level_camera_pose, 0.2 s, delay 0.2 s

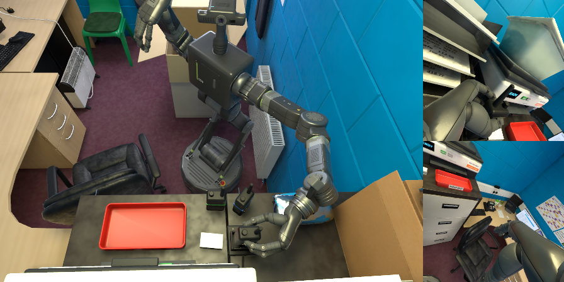R -157 535 708, 0 100 0, -69 0 -72, 96, tips 15 -12 123, 21 106 124, 4 106 125, -13 107 122, -28 104 102. L 109 661 128, -96 26 -2, -2 0 100, 28, tips 16 -24 124, 22 -67 126, 4 -67 125, -13 -66 121, -28 -65 110. Camera 796, 2 85 52, 100 -2 0
R461634427500600500431500428096t500500500i500500500m500500500r500500500l500500500 L527665282404526498498500600028t500500500i500500500m500500500r500500500l500500500

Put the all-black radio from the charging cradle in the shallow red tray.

L527660282404526498498500600013t501465487i499520494m500509497r501505499l501502500
